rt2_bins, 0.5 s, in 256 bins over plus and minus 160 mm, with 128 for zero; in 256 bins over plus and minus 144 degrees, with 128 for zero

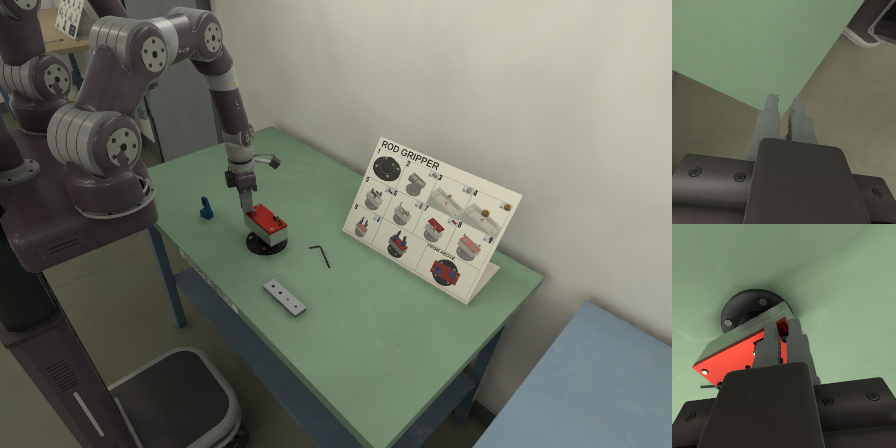R 402 -25 906, -1 0 -100, 32 95 0, 11. L 310 340 1080, 0 -1 -100, -93 -36 1, 13. Base. Camera -69 -892 1602, 54 57 -62, 74 -67 3

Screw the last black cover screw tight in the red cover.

0 133 132 128 128 128 72 254 128 128 128 128 128 128 218 128 128 128
